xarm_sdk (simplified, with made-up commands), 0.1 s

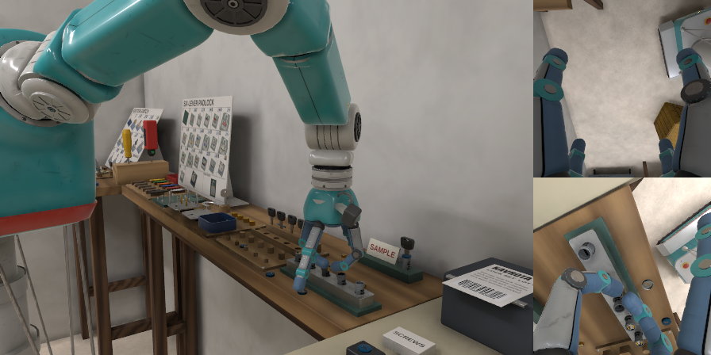R 298 -532 42, 0 -1 -100, -7 100 -1, 4, tips 0 -9 112, 87 0 115, 0 9 112, -91 0 113. L 269 502 236, 0 0 -100, 42 -91 0, 126, tips 0 73 123, 73 0 123, 0 -73 123, -73 0 123. Base. Camera -240 -864 294, 75 64 -18, 65 -76 0
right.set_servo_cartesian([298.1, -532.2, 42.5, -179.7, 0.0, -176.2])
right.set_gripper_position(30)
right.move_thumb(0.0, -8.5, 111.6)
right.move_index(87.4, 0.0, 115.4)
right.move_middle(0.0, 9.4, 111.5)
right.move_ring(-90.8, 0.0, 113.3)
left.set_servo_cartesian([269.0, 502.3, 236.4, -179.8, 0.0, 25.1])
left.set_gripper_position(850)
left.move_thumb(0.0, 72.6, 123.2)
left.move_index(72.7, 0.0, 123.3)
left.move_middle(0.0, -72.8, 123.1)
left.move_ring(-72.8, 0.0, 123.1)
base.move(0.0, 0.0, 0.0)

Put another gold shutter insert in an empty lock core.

right.set_servo_cartesian([300.0, -562.6, 53.6, -179.5, -0.5, -157.6])
right.set_gripper_position(0)
right.move_thumb(0.0, -6.1, 110.1)
right.move_index(87.1, 0.0, 115.6)
right.move_middle(0.0, 5.3, 109.1)
right.move_ring(-90.7, 0.0, 113.5)
left.move_thumb(0.0, 72.7, 123.1)
left.move_index(72.4, 0.0, 122.7)
